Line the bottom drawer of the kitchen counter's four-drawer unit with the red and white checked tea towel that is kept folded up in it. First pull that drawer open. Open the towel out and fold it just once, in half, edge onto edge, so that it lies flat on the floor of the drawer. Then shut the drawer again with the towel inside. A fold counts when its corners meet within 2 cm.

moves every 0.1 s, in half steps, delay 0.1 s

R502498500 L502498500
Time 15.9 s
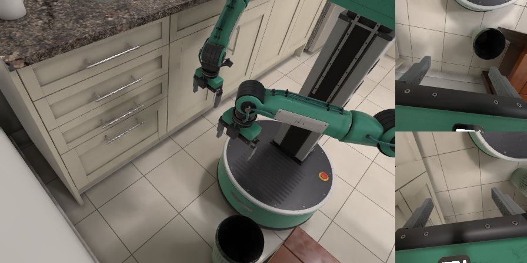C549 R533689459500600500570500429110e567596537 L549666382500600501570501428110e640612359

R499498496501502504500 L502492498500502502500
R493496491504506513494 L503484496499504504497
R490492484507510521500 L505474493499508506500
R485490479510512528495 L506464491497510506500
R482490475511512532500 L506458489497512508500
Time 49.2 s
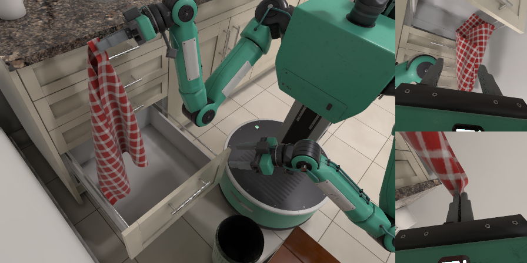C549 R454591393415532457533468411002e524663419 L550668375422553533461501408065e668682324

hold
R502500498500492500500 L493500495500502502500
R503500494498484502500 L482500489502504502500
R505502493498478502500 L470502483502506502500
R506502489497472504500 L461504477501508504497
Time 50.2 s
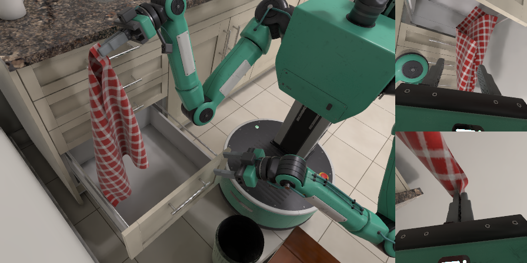C549 R456593389433529431560466427002e523664421 L537670368423549542453501412062e662678319

R510504489497468504500 L459504475501508504500
R510502489497468504500 L459502477501508504500
R510502489497468504500 L461504477501508504497
R510502489498468502500 L459504475501510506500
R509502491498470502500 L461504476501508504500
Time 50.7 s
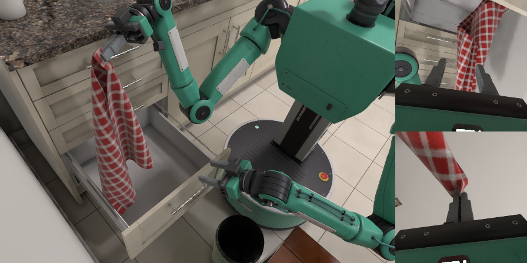C549 R458594386455526415579467448002e521664423 L526671361425545549446501416056e654674316

R507500493498474502500 L469502481501506504500
R507500497498482502500e490500511 L480500489502504502500
R504498499 L491498494
hold
hold
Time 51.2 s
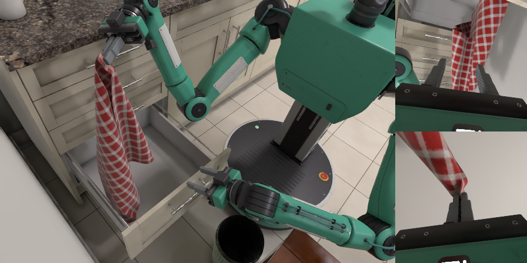C549 R459595384471524407588467465002e518663425 L519672357427542553441500419056e649673316

hold
hold
hold
hold
hold
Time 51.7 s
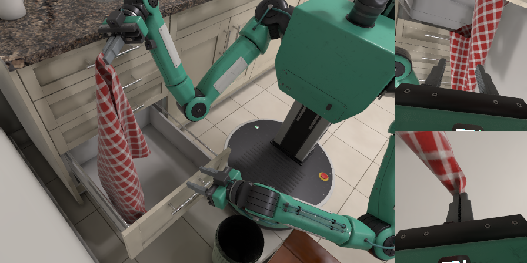C549 R459595384471524407588468465002e518663425 L519672357427542553441500419056e649673316

hold
hold
hold
hold
hold
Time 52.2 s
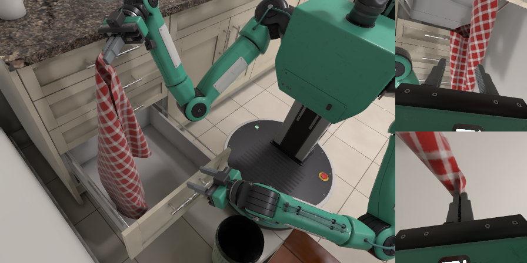C549 R459595384471524407588468465002e518663425 L519672357427542553441500419056e649673316

hold
hold
hold
hold
hold
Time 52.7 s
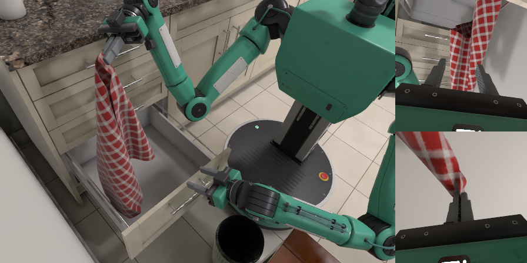C549 R459595384471524407588467465002e518663425 L519672357427542553441500419056e649673316

hold
hold
hold
hold
hold
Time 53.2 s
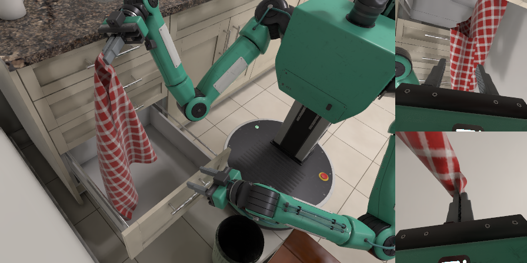C549 R459595384471524407588468465002e518663425 L519672357427542553441500419056e649673316

hold
hold
hold
hold
hold
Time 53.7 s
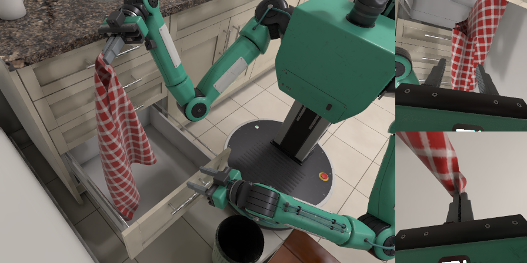C549 R459595384471524407588468465002e518663425 L519672357427542553441500419056e649673316

hold
hold
hold
hold
hold
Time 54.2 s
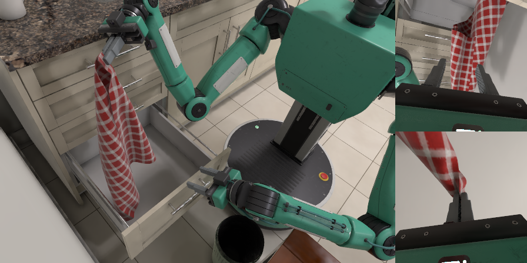C549 R459595384471524407588468465002e518663425 L519672357427542553441500419056e649673316

hold
hold
hold
hold
hold
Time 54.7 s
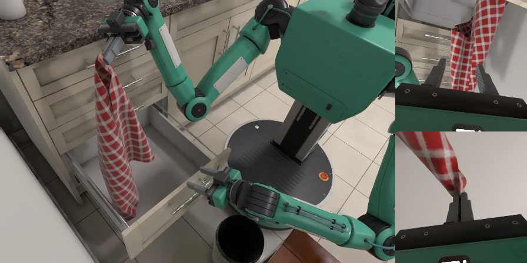C549 R459595384471524407588468465002e518663425 L519672357427542553441500419056e649673316

hold
hold
hold
hold
hold
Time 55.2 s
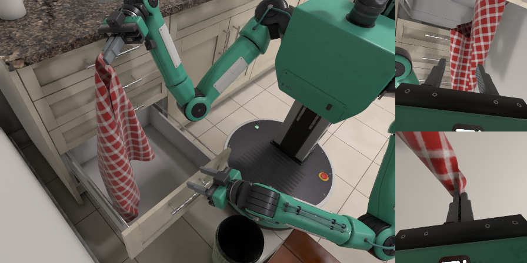C549 R459595384471524407588468465002e518663425 L519672357427542553441500419056e649673316

hold
hold
hold
hold
hold
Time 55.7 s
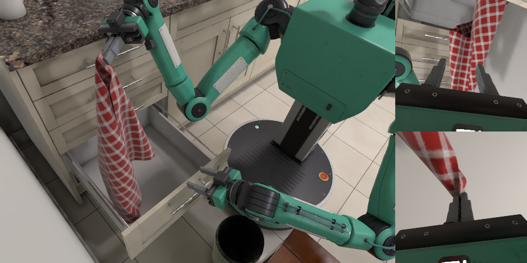C549 R459595384471524407588468465002e518663425 L519672357427542553441500419056e649673316

hold
hold
hold
hold
hold
hold
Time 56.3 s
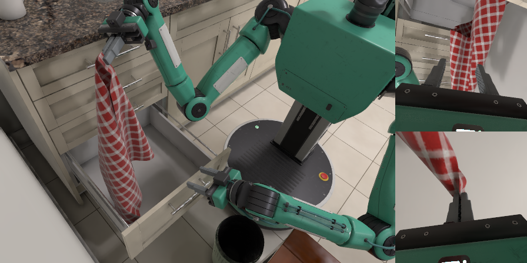C549 R459595384471524407588468465002e518663425 L519672357427542553441500419056e649673316

hold
L485508508500500502496
L465518517501498504490
R502498500500498500500 L443526525503498505500
L430530529503496505494
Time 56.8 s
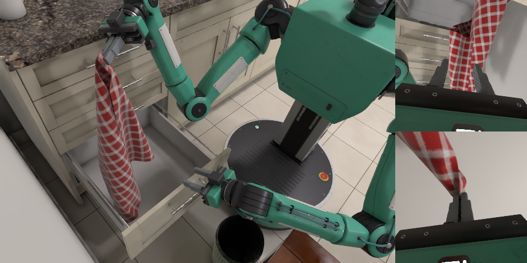C549 R459595384471524407588467465002e518663425 L514675359426541553442500419046e646674318

L424534532503494505500
L424536532503494507494
L424536532503494507500
L424536530503494507495
L424536530503494507500
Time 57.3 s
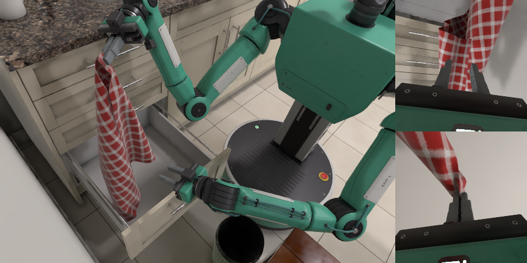C549 R459595384472524407588467465002e518663425 L494684367422535551445500416029e631677329

L426534529503494507497
L442526523503496505500
L461518516502496502500
L481508507
hold
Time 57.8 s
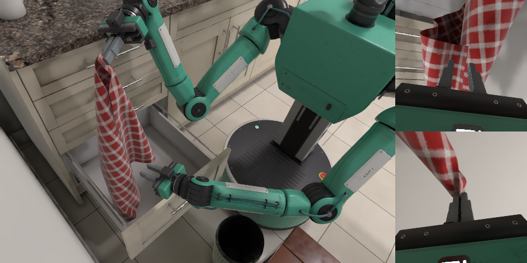C549 R459595384472524407588467465002e518663425 L478692373419531549448500415026e617677342

hold
hold
hold
hold
hold
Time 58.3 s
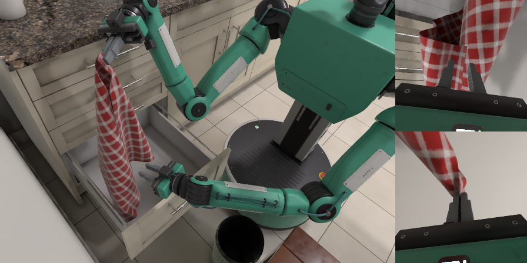C549 R459595384472524407588467465002e518663425 L478692373419531549448500414026e616677342

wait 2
L495500503
L487502506
L478504511
L473508514
L473510514
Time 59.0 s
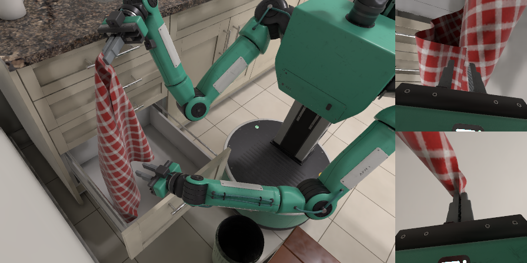C549 R459595384472524407588467465002e518663425 L474693375419531549448500414026e613676344

L473508514
L476506512
L480506513
L484506514
L484504512
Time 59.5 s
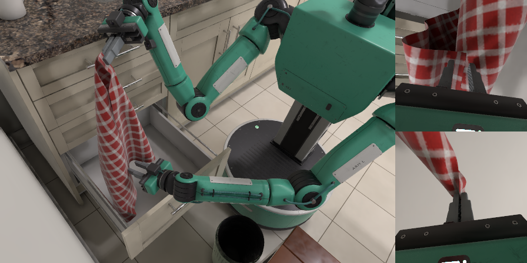C549 R459595384472524407588467465002e518663425 L468696378419531549448500414026e606673350

L482504513
L482504511
L486502510
L493500505
L497500504
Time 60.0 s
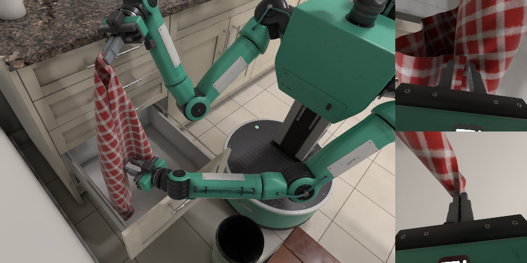C549 R459595384472524407588467465002e518663425 L463698381419531549448500414026e601671355

hold
hold
hold
hold
hold
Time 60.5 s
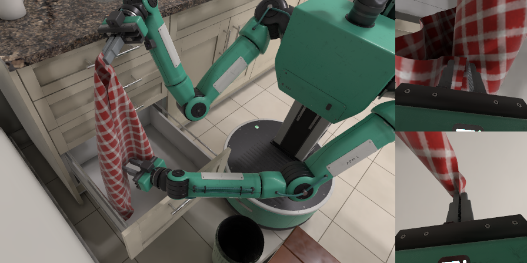C549 R459595384472524407588467465002e518663425 L462698381419531549448500414026e600670356

hold
L504496499
L515492492
L529486484
L544482477
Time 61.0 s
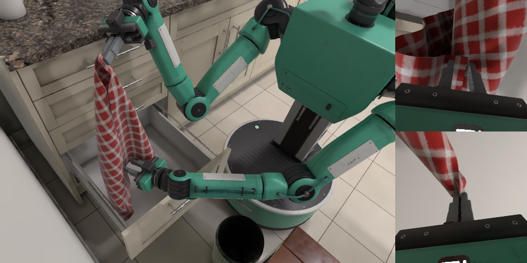C549 R459595384472524407588467465002e518663425 L464697380419532549448500414026e601671355

L551478470
R504498501e498506512 L553480470500502502500e547516457
R508498501498498502500e497510520 L551482472500508502500
R518496503495492503500e496512522 L544488479500518500500
R527496506493484503500e499514520 L537492486502530500500
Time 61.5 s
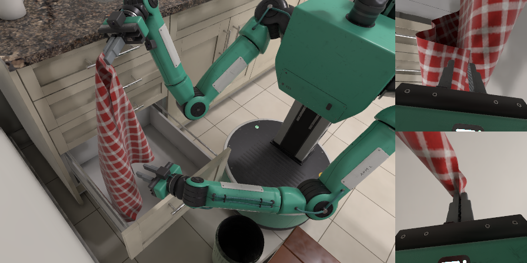C549 R460595384473523407588468466002e518664427 L477693373420531551446499416026e614676344

R531498507491482503500e501514520 L532494489502536500500
R533498507491482503500e501516520 L532496491500536500500
R534496505491482503500e501514520 L534498489500536500500
R532496505492482501500e501512520 L532496489500536500500
R526496504494486501500e501510520 L526496492500530500500
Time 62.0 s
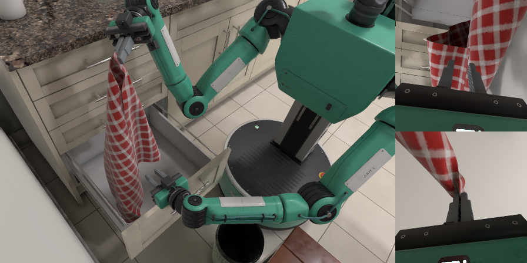C549 R468595386487516402593468483002e517668432 L485693370440531574422500437026e612672339

R520498503496490501500e499510518 L519496495500520500500
R512498502e498506512 L512498498500510500500
hold
L502498498
hold
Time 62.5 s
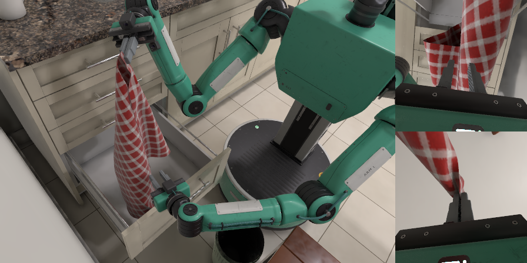C549 R471595386493514401594468489002e517669436 L488693369450531581415500447026e609668338

hold
hold
R504496499
hold
hold
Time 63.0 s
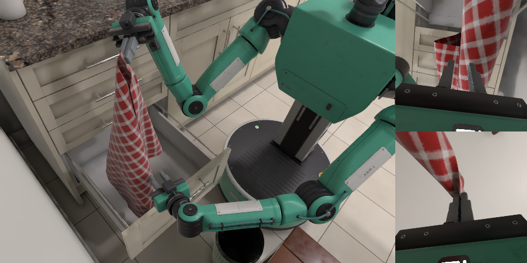C549 R471595386493514401594468489002e517669436 L488693369450531581415500447026e609668338

hold
hold
hold
hold
hold
